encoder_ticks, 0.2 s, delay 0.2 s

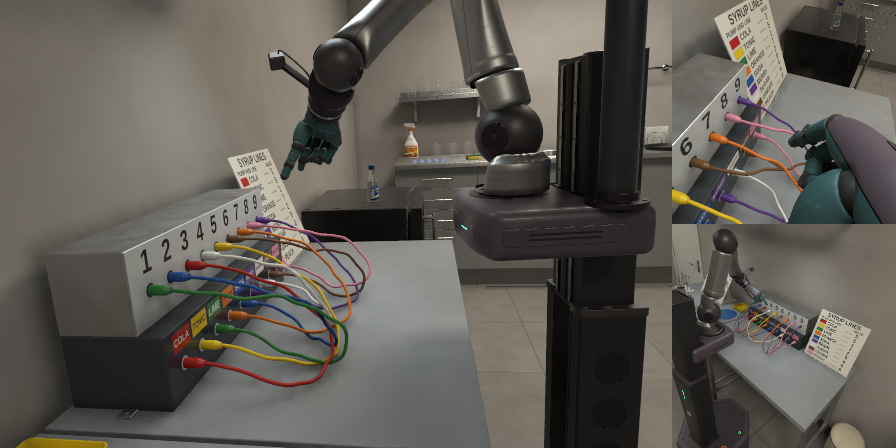R joints 40 16 70 122 114 -75 -11, 453 -7 322, 50 -7 -86, -13 -99 1, 72, tips 15 -12 123, 16 106 124, 6 44 74, -10 40 66, -22 39 59. Torso joints 806. Base. Camera 313 925 416, 7 -97 -21, -100 -6 -7
2502,2234,2844,3431,3347,1190,1928,72,15,-12,123,16,106,124,6,44,74,-10,40,66,-22,39,59,806,0,0,2048

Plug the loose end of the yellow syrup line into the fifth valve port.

2582,1945,2837,3465,3600,1327,1727,72,15,-12,123,15,106,123,6,44,74,-10,40,66,-21,39,59,806,0,0,2048
